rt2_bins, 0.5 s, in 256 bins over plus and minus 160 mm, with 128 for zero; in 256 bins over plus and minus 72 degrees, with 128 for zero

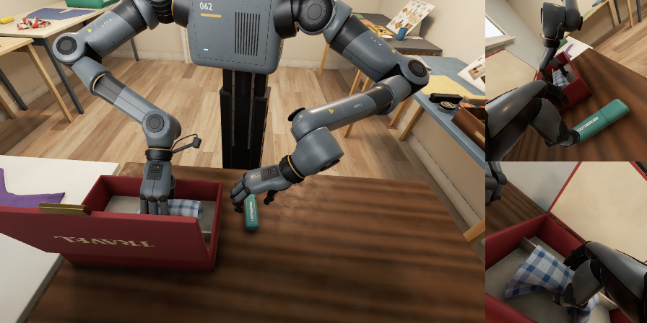R 533 -58 66, 12 3 -99, 97 19 13, 45, tips 16 12 124, 26 72 124, 6 75 124, -15 75 121. L 461 156 97, 2 -10 -99, -29 95 -10, 56, tips 17 -10 124, 27 -83 124, 6 -83 124, -16 -83 121. Base. Camera 830 201 582, -71 -15 -69, -24 97 3

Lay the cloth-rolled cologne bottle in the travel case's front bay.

0 114 126 106 124 146 127 175 128 128 128 128 128 128 128 128 128 128 129 128 128 128 128 128 128 128 106 128 128 128 128 128 128 128 128 128 128 128 128 128 128 128
